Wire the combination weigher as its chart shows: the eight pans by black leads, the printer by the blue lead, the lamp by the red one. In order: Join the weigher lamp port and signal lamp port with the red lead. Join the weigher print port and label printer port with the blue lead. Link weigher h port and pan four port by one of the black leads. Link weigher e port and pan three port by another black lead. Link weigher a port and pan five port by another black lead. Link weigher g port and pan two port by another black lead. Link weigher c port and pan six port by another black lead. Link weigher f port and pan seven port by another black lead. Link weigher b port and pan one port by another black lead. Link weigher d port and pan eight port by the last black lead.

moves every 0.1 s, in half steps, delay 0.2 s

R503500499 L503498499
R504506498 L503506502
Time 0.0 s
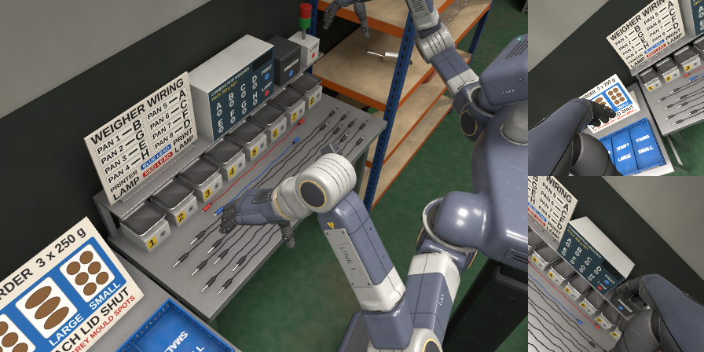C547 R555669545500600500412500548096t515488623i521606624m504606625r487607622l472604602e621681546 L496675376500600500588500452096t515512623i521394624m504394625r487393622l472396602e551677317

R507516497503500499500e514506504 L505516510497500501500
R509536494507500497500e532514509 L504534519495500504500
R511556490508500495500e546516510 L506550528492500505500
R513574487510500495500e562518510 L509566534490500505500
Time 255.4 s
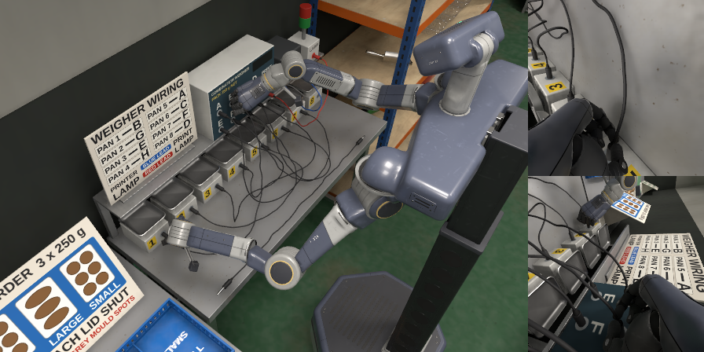C547 R475738543444571543439500421000t519536605i519553607m506544567r490541560l478540554e583736558 L420803461427565520443458429000t519463605i519446606m507456565r490458558l478459552e510753405

R505498508i500499500r500500501l501499501 L500492500
R507498504t499501500m500500502 L506492499
R509498501i500499500r500500502 L507494497t500498500i501503499
Rt499498501i499504500m500500502r500500502l500500502 L506494499t500502501i500497500m500501503r500501502l501502502
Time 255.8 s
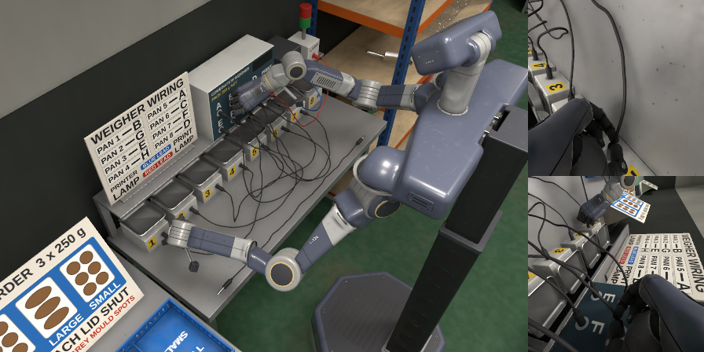C547 R476738544444571544438500421000t519536605i519554607m506544568r490541560l479540555e584737558 L420803461426564521444458429000t518463605i519446607m507455565r490458558l478459552e511754404

Rt499495502i499508500m500499504r500501503 L506494499t500506501i499492500m500501504r499500504l500501503
Rt499494501i499509500r500500502 Lt499507502i498491500m500501508r500501504l501502506
Rm500500503r500500502l500500502 Li499493500m500500506
Rm500501502 Lt500502500m500500505r500500502l501501504
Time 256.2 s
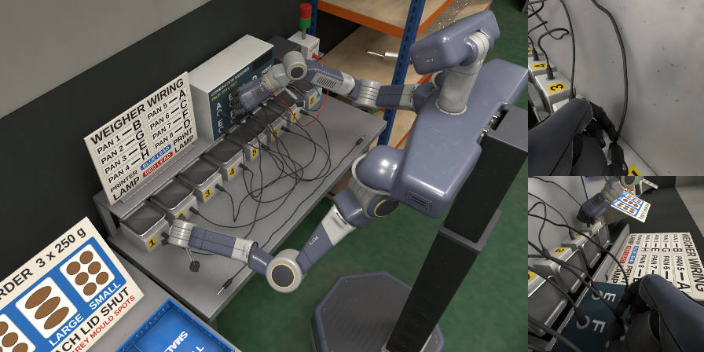C547 R476738544444571544438500422004t518533607i518560608m507543572r490541563l478540557e585737558 L421803461426564521444458429003t518467606i518441607m507457568r490458560l478460555e512754403

Rr500500502 Lr500500502
Rl501500501
R506494499r500499501 L504494500r500500502
R508486498l501499501 L509488501
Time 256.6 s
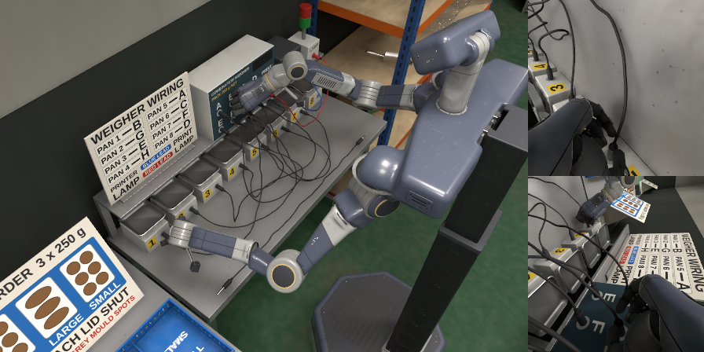C547 R476738544444571544438500421010t517530607i518564608m507544574r490541565l478540559e585737558 L421803461426564520444458429009t518470607i518436607m507457574r490459564l479461559e512754403

R515476495 L517478496r500501501
R524466492 L526466493r500501501
R537460490 L534458483
R548458488 L539452472
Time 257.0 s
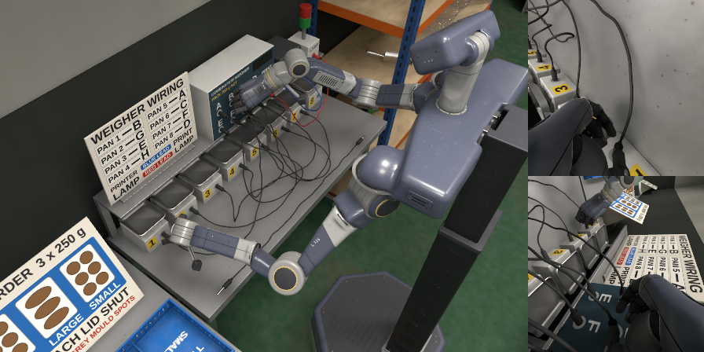C547 R478735543444571544438500421010t517530607i518564608m507544574r490540566l479539560e585736559 L423799460426564520444458429009t518470607i518436607m507457575r490459565l479461560e513755402

R547464485 L535456470e519502469
R540474489 L527466479
R526484493 L517480487
R511492497 L508492495
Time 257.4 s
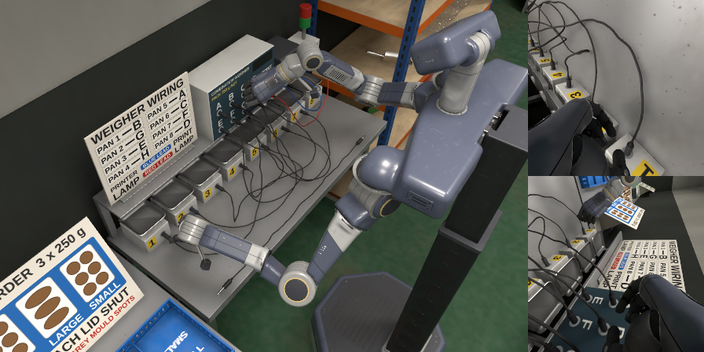C547 R487726540444570544438500421010t517530607i518564608m507544574r490540566l479539560e587735561 L431790455426564520444458429009t518470607i518436607m507457575r490460566l479461560e519757395

hold
hold
hold
R515498495500502500500e506498506 L506496499502496501500
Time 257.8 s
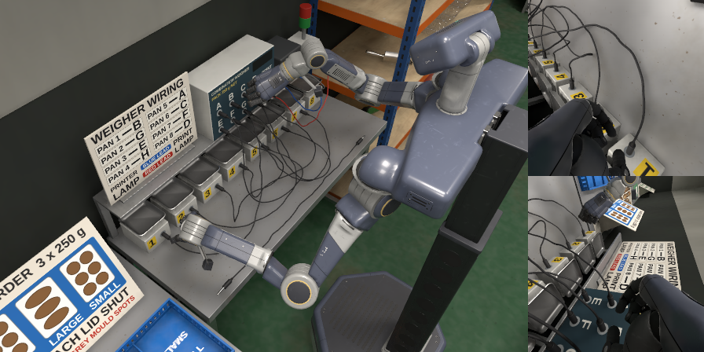C547 R489725539444571544438500421010t517530607i518564608m507544574r490540566l479539560e587735562 L432789454426564520444458429009t518470607i518436607m507457575r490460566l479461560e520757394

R529496488500504500500t500499500i500501500 L508494498503492499500t500501500
R547498478500508500500 L513488494504488500500
R561500467500512500500t500498500i499502500 L517484492504484500500t500502500i500498500
R574500464500516500500 L521482489507480500500
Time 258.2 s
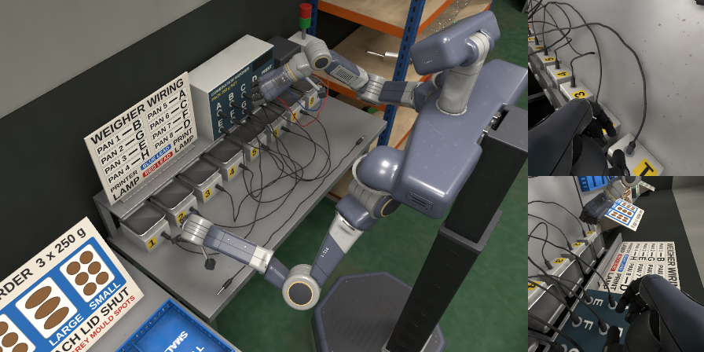C547 R493725537445570545436500423010t517529607i518565608m507544574r490540566l479539560e588735563 L432788453425564518447459426009t518470607i518436607m507457575r490460566l479461560e521758394

R582502467500520500500t500498500i500502500 L521480485509476501500
R582510485500522500500 L522480483509474501500
R580518508500524500500 L523482486509474501500t499501500i499499500
R577526532498526499500 L526488485507474500500
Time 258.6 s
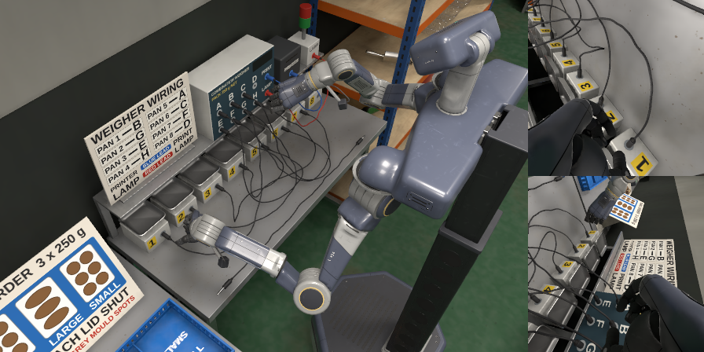C547 R509726530451570552427500432013t517527607i517567608m507544574r490540566l479539560e592739563 L436784450423563510460464416012t518472607i518434607m507457575r490460566l479461560e527762393

R575530549499528497500 L528492482507474500500t500501500
R573532560501530498500e565532505 L529498480509476501500
R571534561500530500500e571534500 L531502477509476501500
R568536561500530500500e573540489 L535506475507474500500
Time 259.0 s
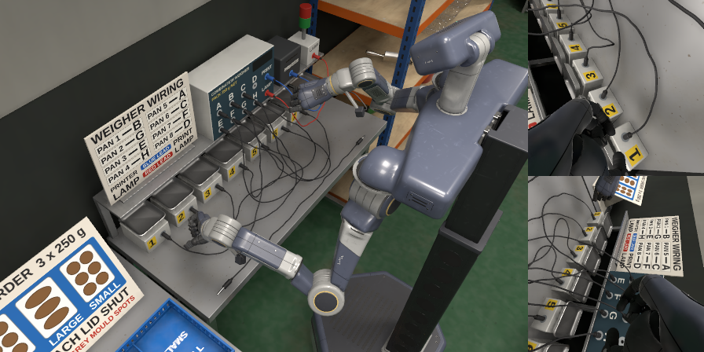C547 R526732539463570560415500448014t517527607i518567608m507544574r490540566l479539560e602746563 L442782446422563498478470407013t517473607i517433607m507457575r490460566l479461560e536767395

R569538560501530498500e573544477 L535506475507474500500
R569546552501528498500e577550463 L534506476509476501500
R567554544501528498500e581556447 L534506476509474501500e557524564
R565562536500528500500e581560423 L532506475507474500500e555520574
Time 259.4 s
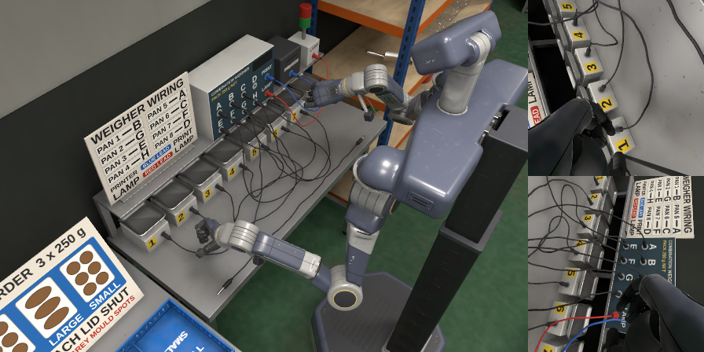C547 R542740553477570567405499468014t517527607i518567608m507544574r490540566l479539560e618755561 L449784440423563487496476403013t517473607i517433607m507457575r490460566l479461560e549774402

R561564527500526500500 L532506475507476500500e550514571
R550558517500520500500 L525506478507480500500e540508556
R540548511501516498500e544540393 L520504484504482500500
R534542510501514498500e544518426 L518504486504484500500
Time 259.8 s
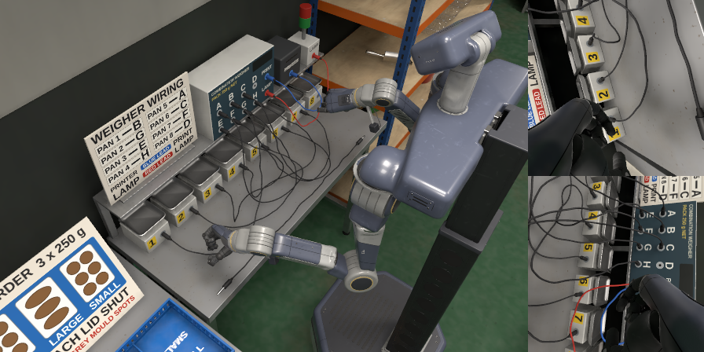C547 R556754560491571570401499488014t517527607i518567608m507544574r490540566l479539560e637768544 L456785434426564478514482403013t517473607i517433608m507457575r490460566l479461560e561778417

R534542510500516500500e570486482 L520504484506484499500
R545554514500518500500e600454529 L525504483506482499500
R555564518498520499500e610434547 L530504479506480501500
R561570519498522499500e600422548 L531504477509478501500e539492543
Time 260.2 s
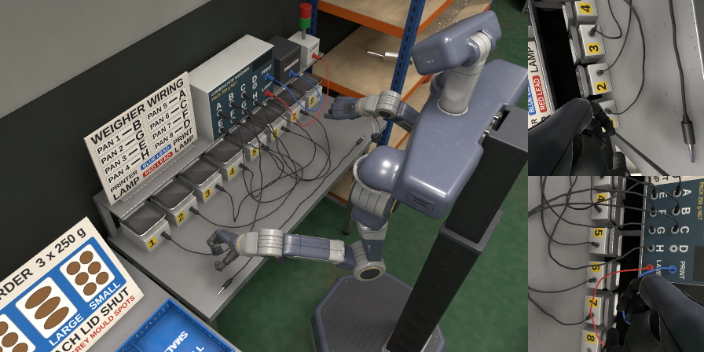C547 R564763563499570571400499500014t517527607i518567608m507544574r490540566l479539560e649772529 L460786431430565471526486404013t517473607i517433607m507457575r490460566l479461560e568778425

R563574520498524499500e581420544 L529506476509476501500
R560576521499526502500e557428541 L525514478507474500500
R556574523499528502500e533442542 L519522481507474500500
R547572530498528499500e508458543 L509532489509474501500
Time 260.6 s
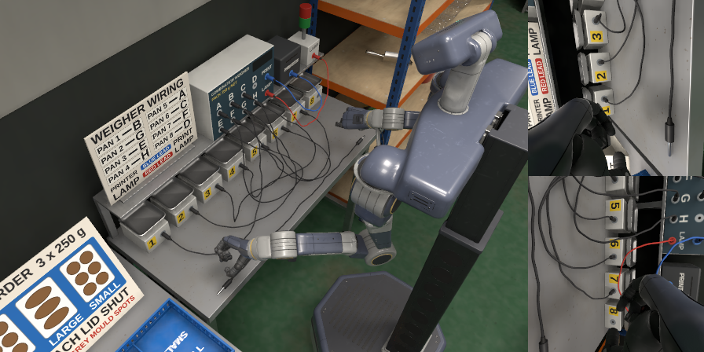C547 R577779568512570570402500517014t517527607i518567608m507544574r490540566l479539560e671756539 L467788425435567464543492410013t517473607i517433607m507457575r490460566l479461560e576776436

R536570537500528500500e489470545 L503542495509474501500
R526560538500526500500e478480543 L499548502507478500500
R518548535500522500500e475488536 L494544501506482499500e512496507
R513534525500516500500e483498520 L494532501504486500500e508502495
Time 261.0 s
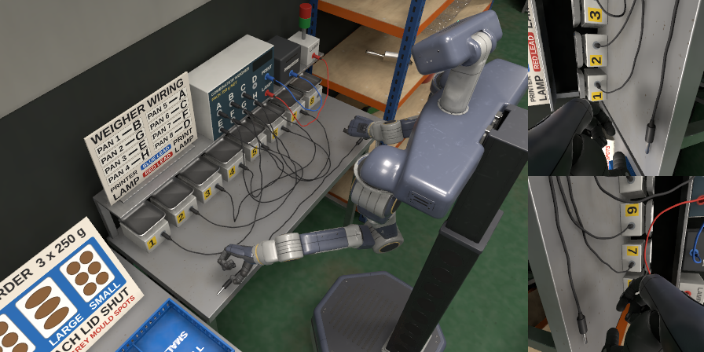C547 R587796575526570566407500537014t517527607i518567608m507544574r490540566l479539560e674745549 L469796423443569456559498420013t517473607i517433607m507457575r490460566l479461560e582773444

R510520514500510500500 L497520501503492502500e506502494
R506508506 L500508500502496501500
R502502501500502500500 L501502498
L501500498
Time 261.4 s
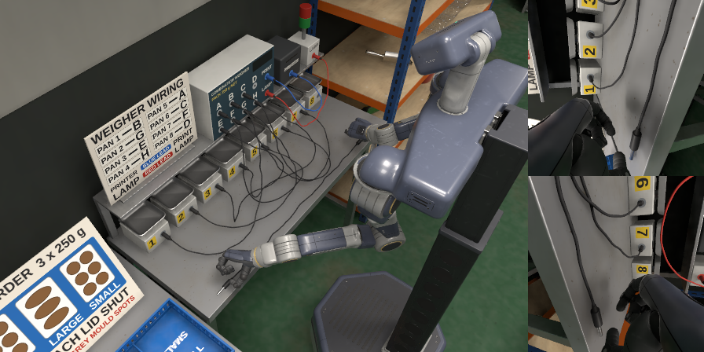C547 R590802580533571563412500547014t517527607i518567608m507544574r490540566l479539560e671745553 L468802424447571453566500425013t517473607i517433607m507457575r490460566l479461560e584773444

R499498497
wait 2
R499498497 L499500497
R498498496 L498502496
hold
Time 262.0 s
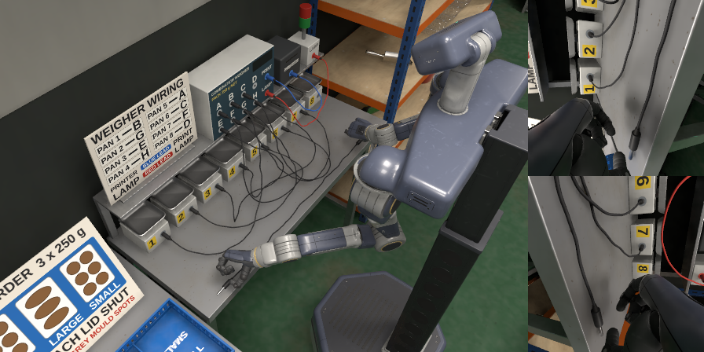C547 R590802580534571562412500547014t517527607i518567608m507544574r490540566l479539560e670745553 L468802424447571453567500425013t517473607i517433607m507457575r490460566l479461560e584773444

hold
hold
R501506498 L501506498
R500514500 L501514498
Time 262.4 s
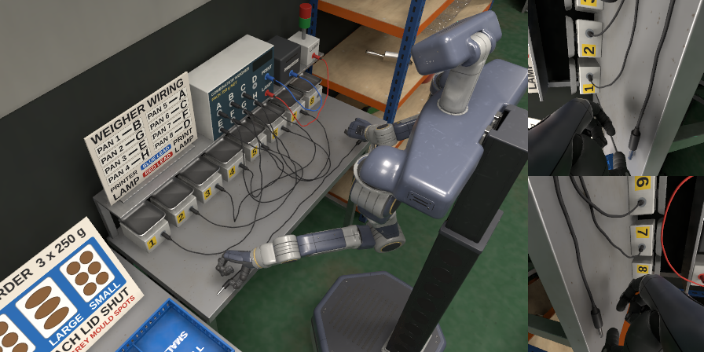C547 R590802580534571562412500547014t517527607i518567608m507544574r490540566l479539560e670745553 L467803424447571453567500425013t517473607i517433607m507457575r490460566l479461560e584773444

R500522500 L502524501500498500500
R500528500500502500500t500501500i500499500 L501530503500496500500t500499500
R499528497500504500500t500503499i500497499m500500499l500500499 L501528503500494500500t500497499i500503499m500500499l500500499
R499520494500506500500t500502500i500498500m500499500l500501500 L503522502500494500500t500498500i500502500l500499500
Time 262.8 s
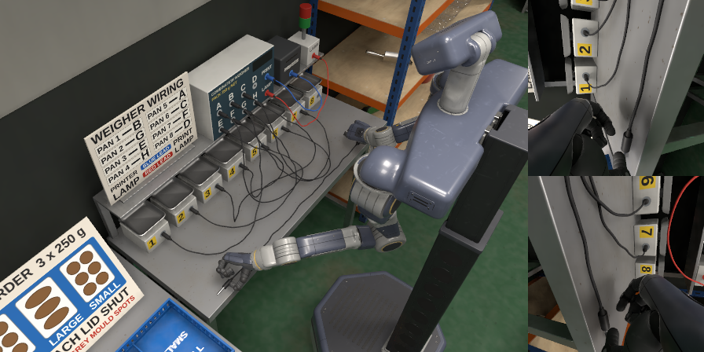C547 R590806580534571562412500548014t517527607i518567608m507544574r490540566l479539560e670746553 L467807424448571452567500426013t517473607i517433608m507457575r490460566l479461560e584773444

R500512496t500503499i500497499 L504514500500496500500t500497499i500503499
R499508497t500499500i499500500m500500501l500500501 L503510499t500501500i500500501l500500501
R498504499t500499500i500501500 Lt501498499i501503499r500500499l500500499
Ri500501501 L503508499501500498500t501496499i501505499m500500497r500500497l500500497
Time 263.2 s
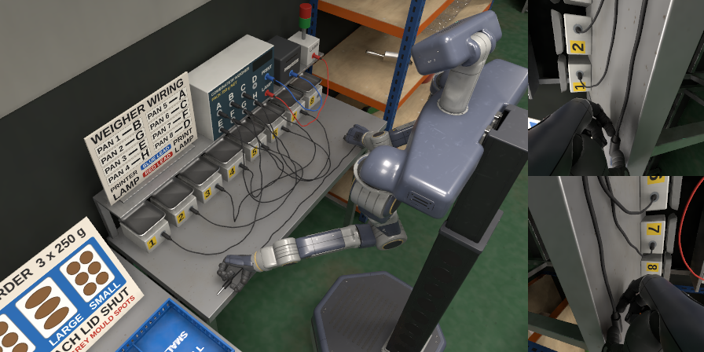C547 R590811580536570561414500551009t517530606i518564607m507543574r490540566l479540559e668749551 L468810424449570450570500429009t517470606i518435607m507457574r490460566l479461559e585772446

Lt501495498i501506498l501500497
R501502498t501503501i500497501 Lt501494498i501506498m500500497r500500497l501499497
Rt501504501i501496501 L501506498t502490497i502510497m500500497r500500497l501499498
Lt502489496i502511496m500500497l500500498
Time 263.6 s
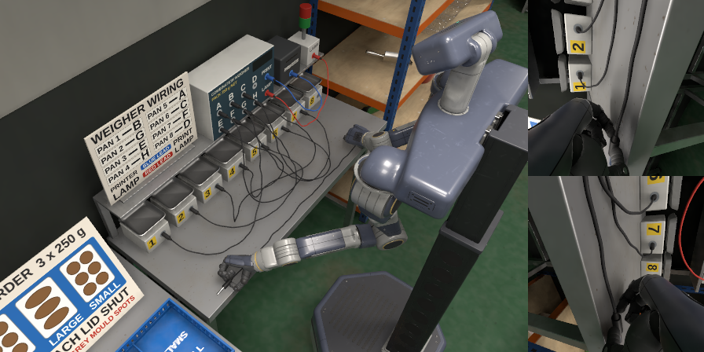C547 R590811580536571561414500550010t517529606i518564607m507544574r490540566l478539560e667750551 L468811425449570451570501429004t517467604i518439605m507457571r490460563l479461557e585772446

Rt501503500i501495500 Lm500500497r500500497l500500498
R502504497500500500500t500503500i500495500 L501506498t502487494i502513494m500500497l500500498
R502496497i500495500 L502500497m500500497r500499497l500499498
R503488495t501500499i500498499l501500499 L505490496m500500497l500499498
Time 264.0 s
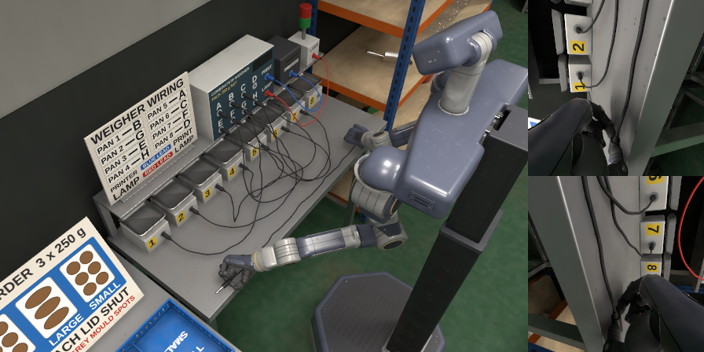C547 R589810580535571561414499550005t517533606i518560608m507544575r490540566l478539560e667750551 L468811425449571451570501429002t517465605i519440606m507457567r490460560l479460554e585772446

R504474493t501506496i501494496m500500497r500500498l501500498 L508476495
R505466492t501507495i501493495r500500497l501500497 L508466495t501490495i502509496m500499498r499499498l500499498e503494511
R504470490t501505497i501496498m500500497r500500497 L508468495t500495497i501505498
R501478494t501507497i501494498m500500497r500500497l501500497 L505478496m500499499
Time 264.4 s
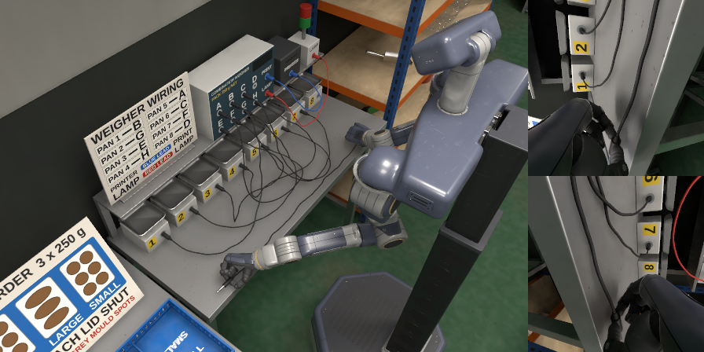C547 R590807579535571561414500550003t517533606i518558607m507544573r490540565l479539559e668749552 L469807424450571451570500429002t518465606i518440607m507457564r490459557l478459552e586772446

R502488497m500500497r500500497 L501488498m500499499r500498499
Rm500500497l500500498 Lt500493497i501507498
R501498498m500500497r500500497l500500498
hold
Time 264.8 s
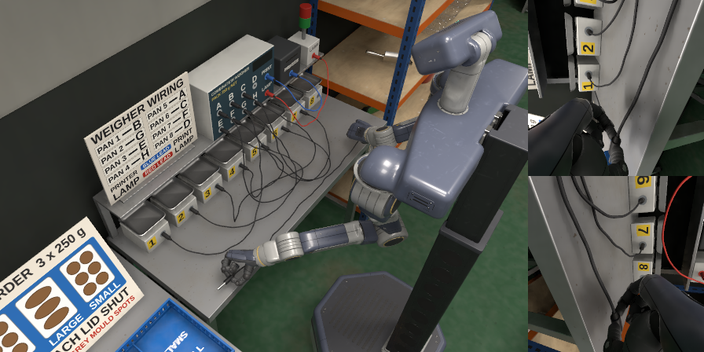C547 R590803578535571561414500550003t518533606i518558607m507544569r490540561l479539555e669747552 L470803424450571451570500429003t518465606i518441607m507455563r490457556l478458551e586771447

Rm500500497r500501497l500501498 L501500498
L503498499
R497498501500498500500m500500497l500501498 L503490507500504500500
R497494505501494498500 L502480515500508500500
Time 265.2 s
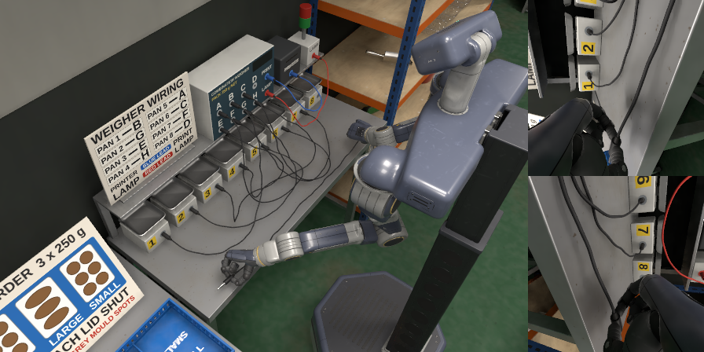C547 R590803578535571561414500550003t518533606i518558608m507544566r490540558l479540553e669747552 L470803424450571451570500429003t517466606i519441608m507455562r490457555l478458551e586771447

R495490508500488496500m500501498r500501499l500501499 L501464524500514500500
R492486514500484496500 L501446536501522498500
R489482517501480494500 L499432547501528498500
R486480519501478494500t500507496r499501499l500501499 L499424551501530498500t501492496i501507496e470518462
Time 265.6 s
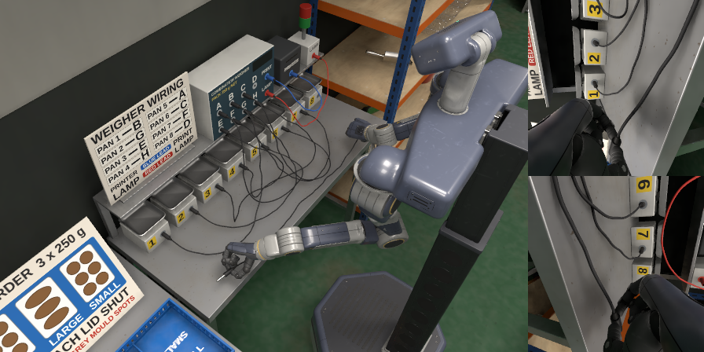C547 R589802580533570564411502545003t518533606i518558608m507544563r490541557l478541551e670745553 L470797429446571455564500423003t517466606i519441608m507455562r490457555l478458551e586772446

R485478521500476493500 L501422555501532498500t501493496i501506496e458520455
R486478522500476493500 L505422555500532500500t501491495i501508495e447522438
R488478523501476494500 L513422558500530500500t502489495i502509495
R489478521501476494500 L519420559501528498500t502488494i502510494
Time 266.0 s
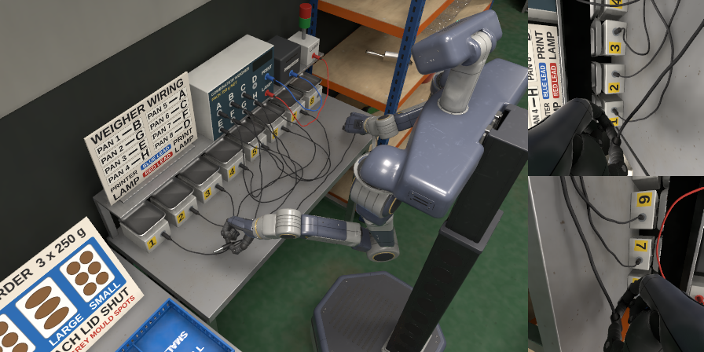C547 R586797585525568569404507529003t517533606i518558608m507545563r490542556l478542551e670737559 L470780442437571469544499410003t517466606i518441608m507455562r490457555l478458551e580775437

R489480521500476493500 L526424561501526498500t502489494
R488486523501476491500 L530430561501524498500t501488494
R490492527503476492500 L532432562501524498500t501487493i502512493
R493496526501476494500 L531434564501524498500t502485491i503513492
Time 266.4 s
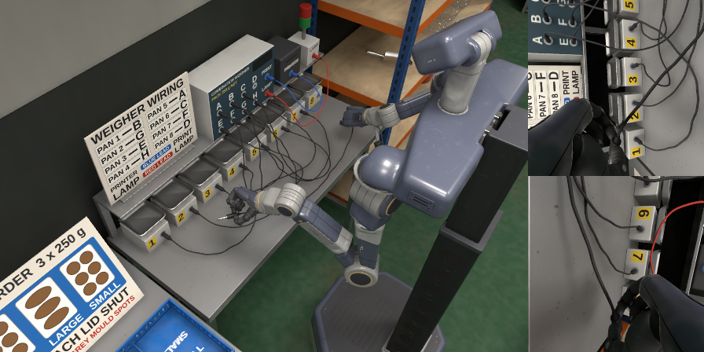C547 R583793591516566573401512511003t517534606i518558608m507545563r490542556l478542551e671726564 L474763456432571482525499403003t518466606i518441608m507455562r490457555l478458551e564778421

R495500527500476493500 L531436564503522499500t502484491i503514492
R496502526500476493500 L532436562503522499500e379450478
R495502527501476494500 L532436562501524498500t501489494i501510494e380442496
R495502527501476494500 L532436562500524500500t501491495i502509495
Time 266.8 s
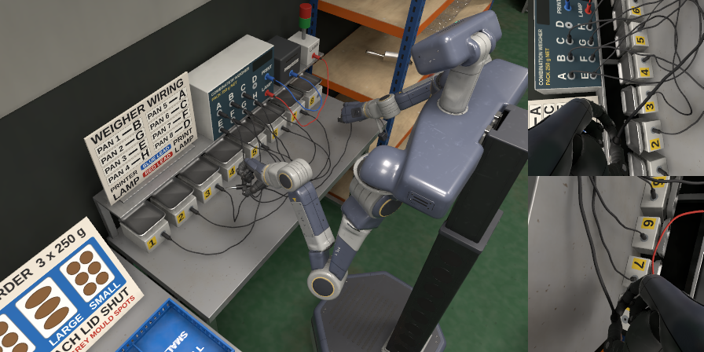C547 R580793597506565576402518493003t517534606i518558608m507545563r490542556l478542551e670715568 L481749471431572494507499400002t518465606i519441608m507455562r490457555l478458551e539773408

R495502527500476493500 L533440563500522500500t500492496i501508496
R495502527500476493500 L536448567501522498500t500493496i500506496
R495500527500476493500 L541462570501522498500
R495500527501476491500 L548474575503522499500i501506496
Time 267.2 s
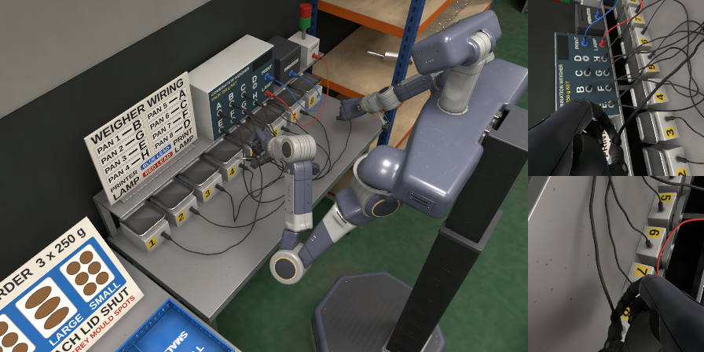C547 R578794604496564576406523475003t517534606i518558608m507545563r490542556l478542551e667706571 L488736486431572506490499401002t518465606i518441608m507455562r490457555l478458551e514759412

R496502528503476492500 L553486578503522499500
R497502527501476494500 L555494577500520500500
R497500527500476493500 L555498577500520500500
R495498530500476493500 L555500577503520499500
